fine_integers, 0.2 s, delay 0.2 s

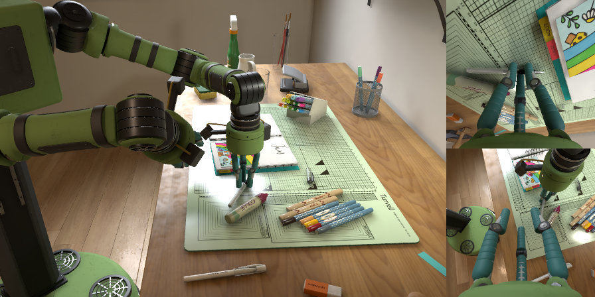R 492 189 171, -40 68 -61, 56 71 43, 40. L 503 350 22, 0 0 -100, -75 66 0, 16. Camera 998 -246 544, -60 63 -49, 73 68 -1
49163,18944,17054,-5560,-23151,-8395,4034,50310,34955,2198,12857,-28635,-13,1566

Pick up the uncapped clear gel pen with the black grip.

51992,22174,15679,-10798,-21912,-11512,3977,51345,34182,8558,15767,-24583,1598,37
